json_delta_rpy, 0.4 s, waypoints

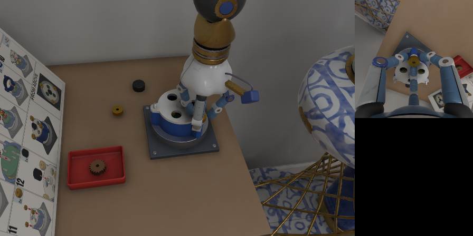R 435 3 98, 0 0 -100, 99 13 0, 30, tips 0 -23 147, 20 11 146, -20 11 147. Base. Camera 568 404 565, -14 -64 -75, -99 16 5

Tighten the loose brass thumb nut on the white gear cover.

{"arm": {"position": {"x": 0.8, "y": -0.3, "z": -0.6}, "rotation": {"roll": -0.3, "pitch": 0.4, "yaw": 54.3}, "thumb": {"thumb_x": 0.0, "thumb_y": 0.0, "thumb_z": 0.2}, "index": {"index_x": 0.1, "index_y": 0.0, "index_z": -0.1}, "middle": {"middle_x": -0.1, "middle_y": 0.1, "middle_z": 0.0}}, "base": {"forward": 0.1, "left": -0.1, "turn_left": 0.0}}
